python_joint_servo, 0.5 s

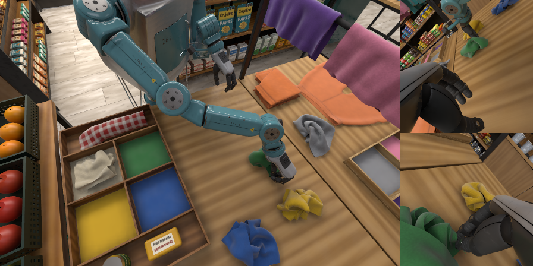R joints 74 10 -55 41 24 -59 49, 733 -198 765, 0 0 -100, 96 -30 0, 0, tips 14 42 125, 23 50 125, 4 48 126. L joints 22 -5 -48 134 -20 -107 24, 393 5 853, 9 -2 -100, -97 22 -9, 38, tips 15 -20 125, 21 -73 125, 4 -73 126. Torso joints 225. Base. Camera 599 -538 1379, -26 47 -85, 84 53 4
right.servo_j([1.286, 0.175, -0.962, 0.708, 0.413, -1.037, 0.850])
right.gripper.move(0.000)
right.move_thumb(0.014, 0.042, 0.125)
right.move_index(0.023, 0.050, 0.125)
right.move_middle(0.004, 0.048, 0.126)
left.servo_j([0.377, -0.080, -0.830, 2.332, -0.349, -1.871, 0.418])
left.gripper.move(0.038)
left.move_thumb(0.015, -0.020, 0.125)
left.move_index(0.021, -0.073, 0.125)
left.move_middle(0.004, -0.073, 0.126)
torso.move(0.225)
base.move(0.000, 0.000, 0.000)

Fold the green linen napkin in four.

right.servo_j([1.286, 0.196, -0.957, 0.751, 0.415, -1.067, 0.851])
right.move_thumb(0.017, 0.061, 0.117)
right.move_index(0.020, 0.038, 0.120)
right.move_middle(0.005, 0.041, 0.122)
left.servo_j([0.377, -0.080, -0.831, 2.332, -0.350, -1.871, 0.418])
left.move_index(0.021, -0.074, 0.125)
left.move_middle(0.004, -0.073, 0.125)
